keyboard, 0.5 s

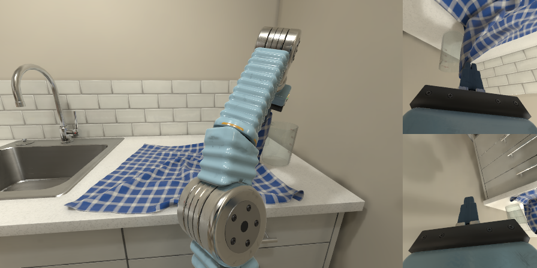R 321 213 75, 32 76 56, -87 0 49, 0. L 187 102 518, 19 74 65, -83 -24 51, 2. Camera 1204, 0 29 96, 100 0 0

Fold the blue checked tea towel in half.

R> d1 r1 L> d17 f38 s43 k13 q13 l8 x2
